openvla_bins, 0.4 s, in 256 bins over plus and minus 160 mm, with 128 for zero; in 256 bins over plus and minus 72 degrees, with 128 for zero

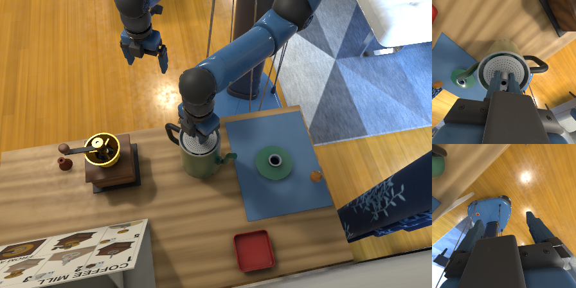R -202 -238 952, -3 42 91, -96 -26 10, 94. L -43 -23 852, -3 41 91, -72 -63 27, 18. Base. Camera 1739, 2 -42 -91

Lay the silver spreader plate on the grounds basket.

128 128 128 128 128 128 255 128 132 135 128 128 128 99 128 128 128
